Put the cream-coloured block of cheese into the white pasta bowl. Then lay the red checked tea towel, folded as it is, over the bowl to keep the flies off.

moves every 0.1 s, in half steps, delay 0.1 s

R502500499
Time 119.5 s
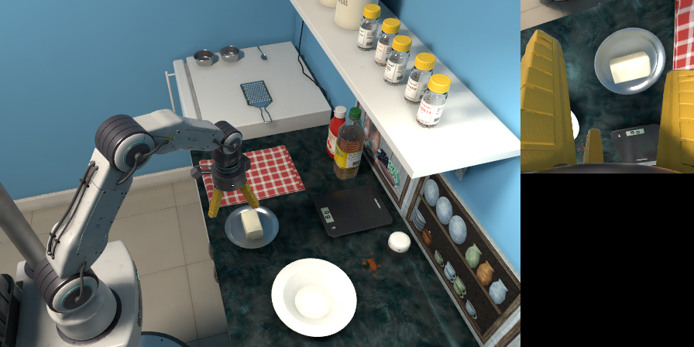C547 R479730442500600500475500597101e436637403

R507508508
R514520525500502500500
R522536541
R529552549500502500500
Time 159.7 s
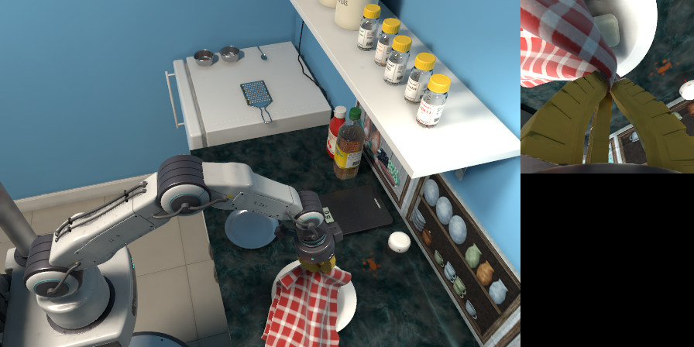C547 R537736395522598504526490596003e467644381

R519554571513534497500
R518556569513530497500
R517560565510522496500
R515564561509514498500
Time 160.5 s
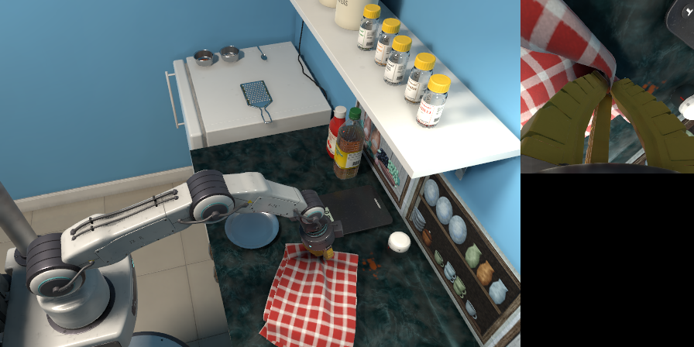C547 R544761419525596509548479585003e474669394

R502512509
R500504503
R499498498502500499500
R499498498
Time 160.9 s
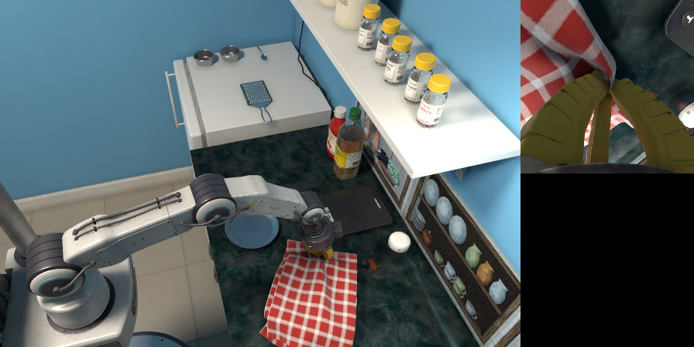C547 R544762421526596509548479585003e474671395

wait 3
R499500498500500500540
R499500498500500500540
R499500498500500500540
R500500500500500500540
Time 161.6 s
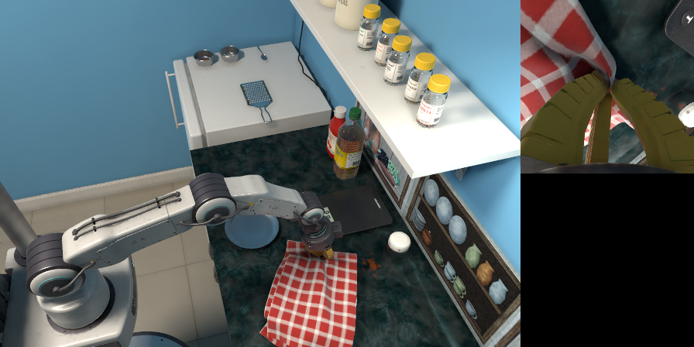C547 R544762420526596509548479585003e474671395

R500498500500500500540
R499498498500500500534
hold
hold
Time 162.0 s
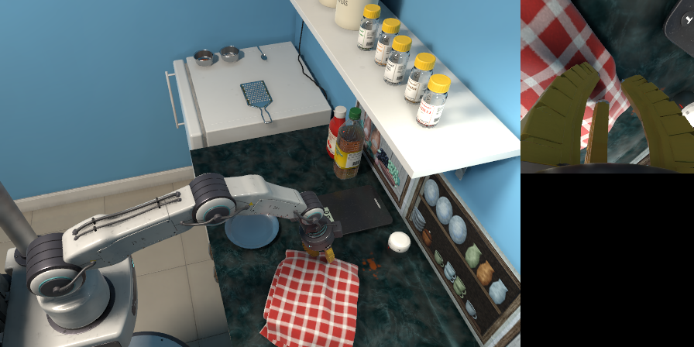C547 R544762421526596509548479585038e474671395

hold
hold
hold
hold
R497476497500500500540
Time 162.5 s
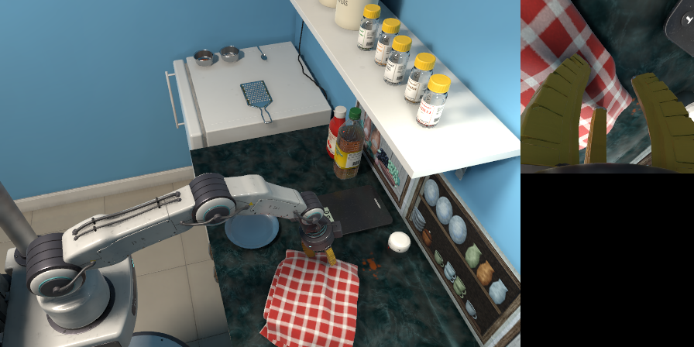C547 R544762421526596509548479585052e474671395

R495452497500500500540
R487428498500500500540
R474420501500500503540
R454422508500500506540
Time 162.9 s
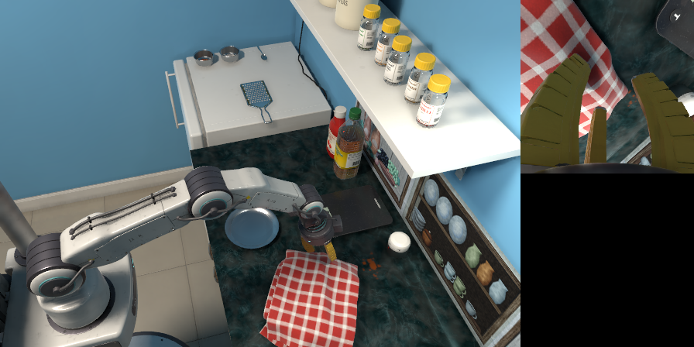C547 R543754420526596509548479585056e472663395

R436436515501500507537
R420454521499500508500
R412468526498500510500
R409476526499500511500
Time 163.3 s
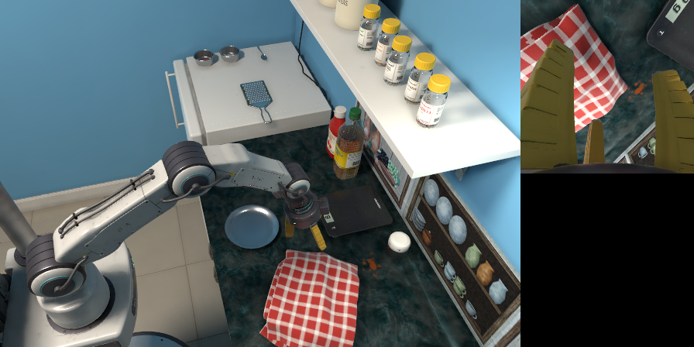C547 R528739424522597509549481585093e462643397

R410478527498500510500
R417480527498500510500
R429482522498500510500
R445486516498500507500
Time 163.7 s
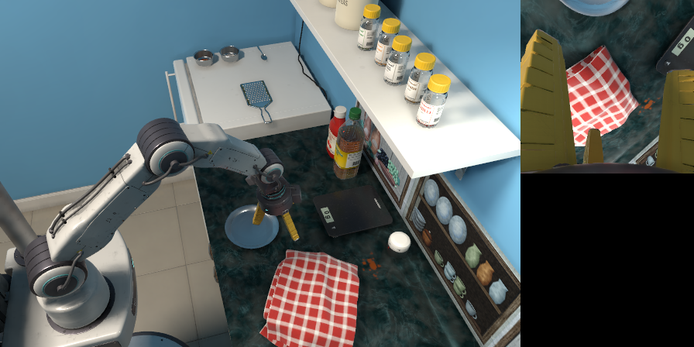C547 R510734430515598508550485585101e453634399

R461492510500500506500
R480496504498500504500
R494498502
hold
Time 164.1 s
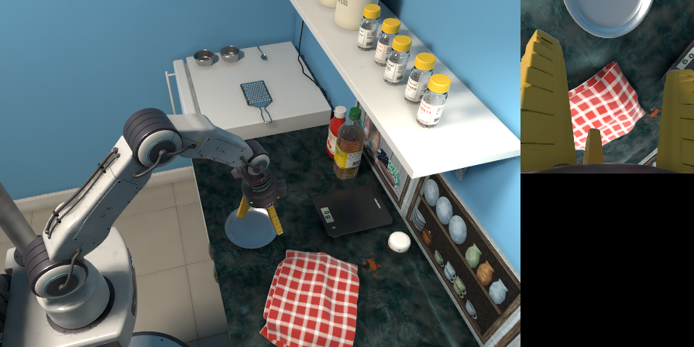C547 R503733432512599507551487585101e450632400

hold
hold
hold
hold
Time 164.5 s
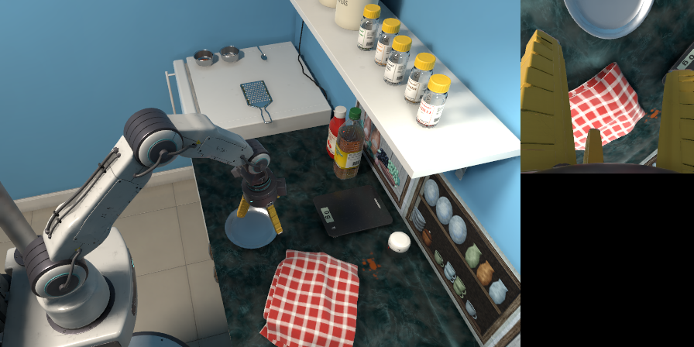C547 R503733433512599507550488585101e450632401

hold
hold
hold
hold
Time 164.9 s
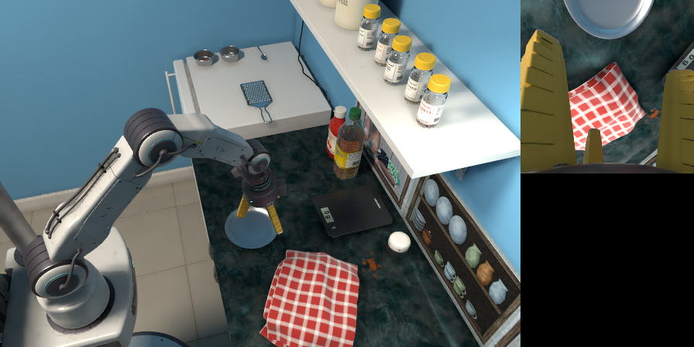C547 R503733433512599507550488585101e450632401

done
